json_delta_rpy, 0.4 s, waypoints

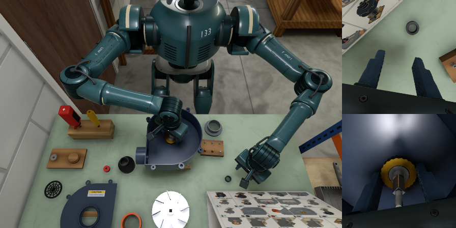R 414 -57 931, 0 0 -100, -56 -83 0, 51. L 531 229 854, 0 0 -100, -78 -63 0, 43. Base. Camera 715 -49 1635, -50 -1 -87, -2 100 -1

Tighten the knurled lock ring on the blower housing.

{"right": {"position": {"x": 0.5, "y": -0.5, "z": -0.3}, "rotation": {"roll": 0.0, "pitch": 0.0, "yaw": -50.0}, "grip": 0.35}, "left": {"position": {"x": -0.1, "y": -0.4, "z": -0.6}, "rotation": {"roll": 0.1, "pitch": 0.0, "yaw": 0.0}}, "base": {"forward": 0.1, "left": 0.2, "turn_left": 0.0}}
